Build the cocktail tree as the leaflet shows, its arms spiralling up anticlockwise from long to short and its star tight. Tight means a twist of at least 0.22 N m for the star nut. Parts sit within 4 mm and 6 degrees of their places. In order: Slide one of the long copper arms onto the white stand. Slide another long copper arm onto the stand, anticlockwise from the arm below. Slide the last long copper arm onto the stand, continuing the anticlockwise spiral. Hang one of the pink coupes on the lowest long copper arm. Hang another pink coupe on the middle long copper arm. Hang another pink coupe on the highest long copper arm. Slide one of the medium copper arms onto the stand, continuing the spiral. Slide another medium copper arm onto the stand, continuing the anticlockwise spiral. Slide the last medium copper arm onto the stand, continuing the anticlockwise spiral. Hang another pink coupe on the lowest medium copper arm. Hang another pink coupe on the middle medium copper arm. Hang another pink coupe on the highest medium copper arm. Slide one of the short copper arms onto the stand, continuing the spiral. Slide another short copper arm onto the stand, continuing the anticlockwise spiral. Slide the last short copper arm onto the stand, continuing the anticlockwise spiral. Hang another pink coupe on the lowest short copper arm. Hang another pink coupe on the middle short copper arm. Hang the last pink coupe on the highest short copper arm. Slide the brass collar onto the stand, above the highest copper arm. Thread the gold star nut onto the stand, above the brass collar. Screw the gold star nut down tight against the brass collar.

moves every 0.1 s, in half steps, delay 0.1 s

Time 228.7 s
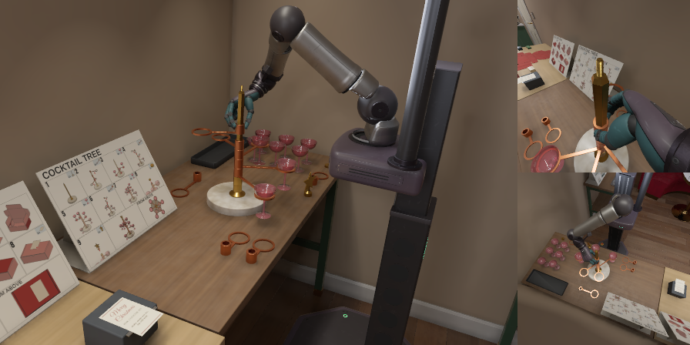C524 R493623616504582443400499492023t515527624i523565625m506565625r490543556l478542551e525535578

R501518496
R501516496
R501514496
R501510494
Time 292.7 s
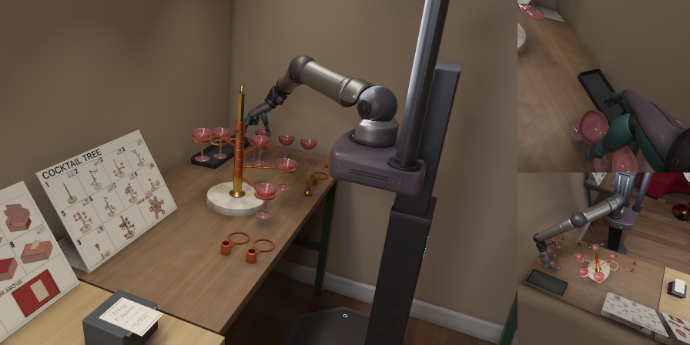C524 R508663717500600499400500494095t515492624i524601626m507602626r490540566l479540559e545577642

hold
hold
hold
R501498496
R499498496
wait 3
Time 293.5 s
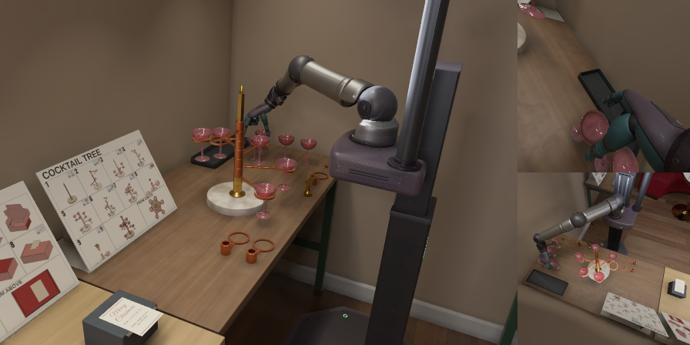C524 R507663716500600499400500494095t515492624i524601626m507602626r490540566l479540559e545577642

R500502498
R500508498
R502516499
R502524499
R502526500
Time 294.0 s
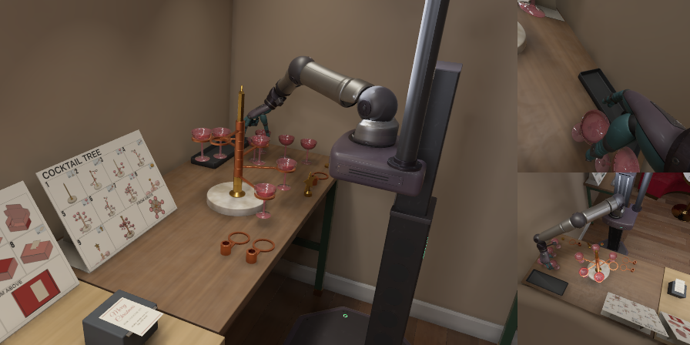C524 R507665716500600499400500494095t515492624i524601626m507602626r490540566l479540559e545578642

R502526500
R500522498
R500516498
hold
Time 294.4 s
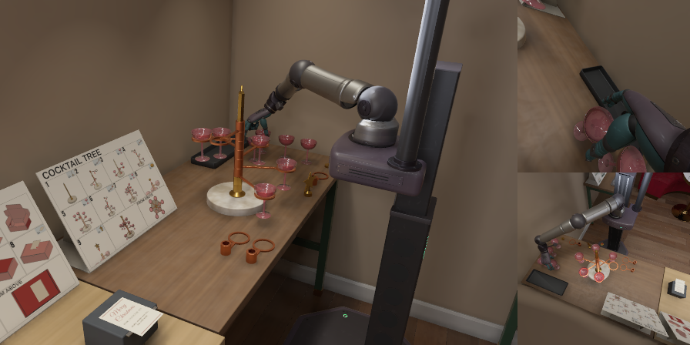C524 R507669717500600499400500494095t515492624i524601626m507602626r490540566l479540559e546582643

hold
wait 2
Rt500505500i499496500m500496500
hold
Rt500505500i500496500m500496500
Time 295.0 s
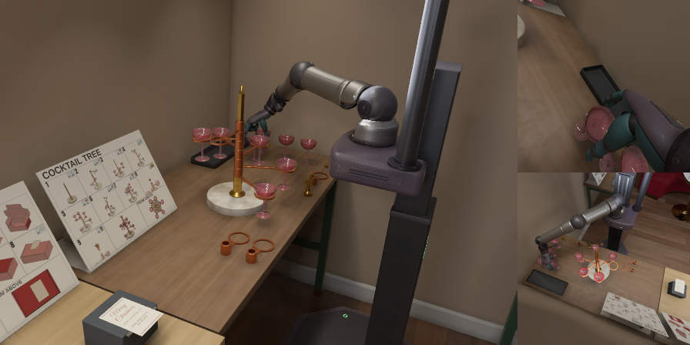C524 R507671717500600499400500494090t515495625i524598626m507600626r490540566l479540559e546583643

Rt500504500i500497500m500496500
Rt500505500i500497500m500496500
Rt500505500i500497500m500495500
Rt500505500i500497500m500495500
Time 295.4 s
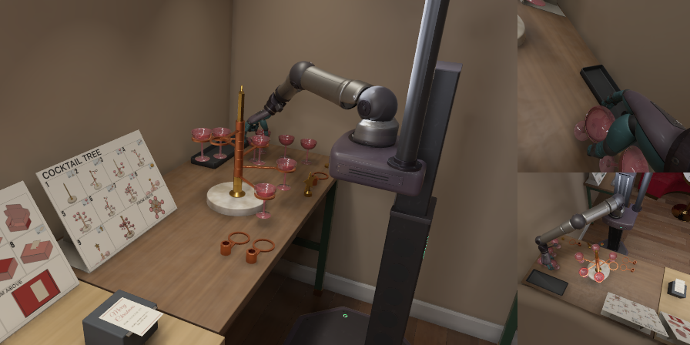C524 R507671717500600499400500494079t515500625i523594626m507595626r490540566l479540559e546583643

Rt500504500i500497500m500495500
Rt500505500i500497500m500495500
Ri500497500m500495500
Rt500504500i500497500m500495500
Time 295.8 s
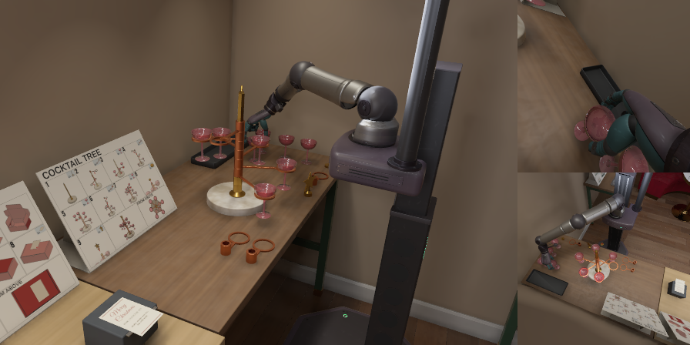C524 R507671717500600499400500494069t515505624i523590626m506589626r490540566l479540559e546583643

Rt500499500m500500499
Rt500502500i500501500m500499500
Rt500507500i500499500m500498500r500500499l500500499
Rt500512500i500498500m500495500r500500497l500500497
Rt500512500i500495500m500494499
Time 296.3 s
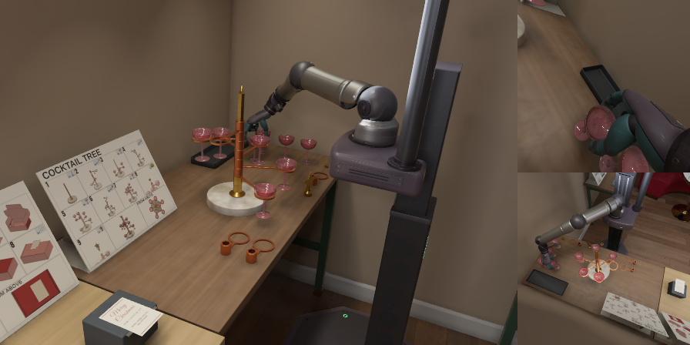C524 R507671717500600499400500494067t516507624i524590626m506589626r490540565l479540558e546583643

Rt500512500i500494500m500492499r500500497
Rr500500497l501501498
Rl501501498
R501494496r500500497l501501498
R501488496r500500497l500500498
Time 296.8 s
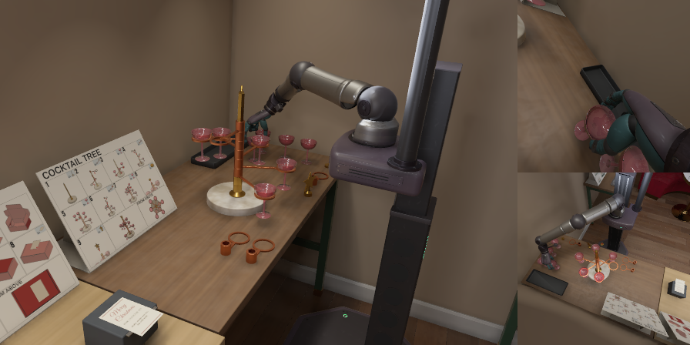C524 R507671717500600499400500494066t515507625i524589626m507588625r491540561l479540555e546583643

R501478496
R500470498r500501497l500500498e493486494
R500460498e492480492
R500450498e492474492
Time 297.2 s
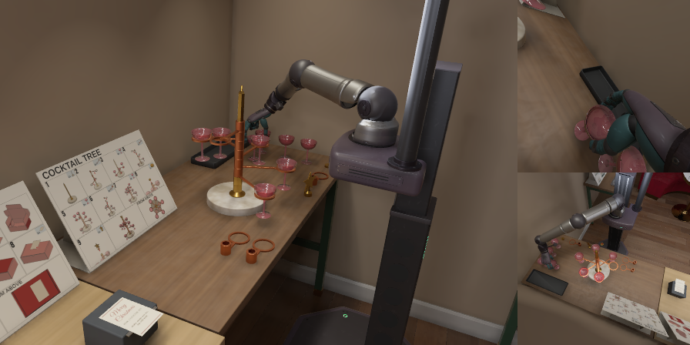C524 R507667717500600500400500494066t515507625i524589626m507588625r491540558l479541553e545580642

R501440496r499501499l500501499e492466490
R501430496
R501418496
R499410496r500502499
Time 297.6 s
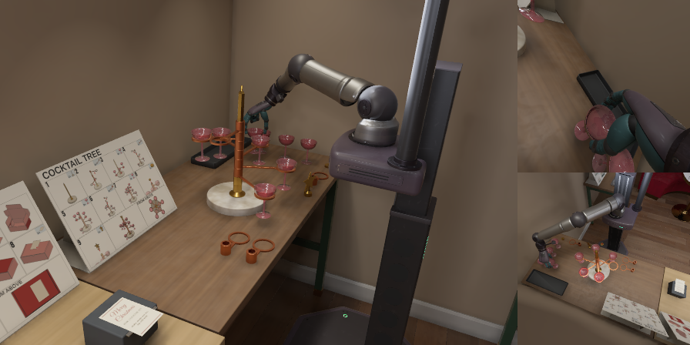C524 R507659717500600500400500494066t515507625i524589626m507588625r490541557l479541551e544575641

R494406490
R490404483
R484406473e481444468
R480410464500498500500
